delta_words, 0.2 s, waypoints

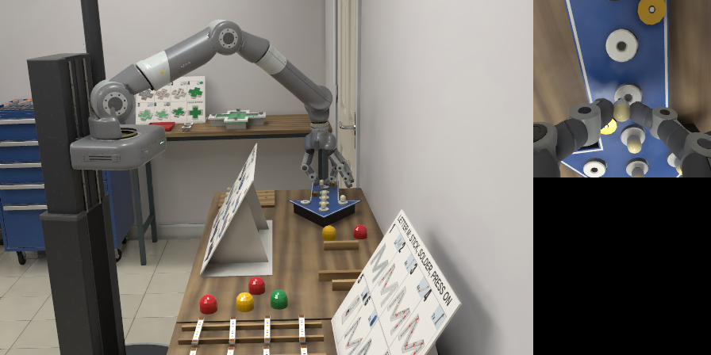R 174 608 2049, 4 100 -1, 96 -4 -28, 12, tips 0 -19 175, 30 96 176, 0 16 177, -30 98 175. Base. Camera 700, -1 28 96, 100 3 0

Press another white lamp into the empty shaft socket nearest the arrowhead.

R right 7 up 1 near 4 tipaway 0 close 12t500512496i500500500m500482492r500500500 B500500500
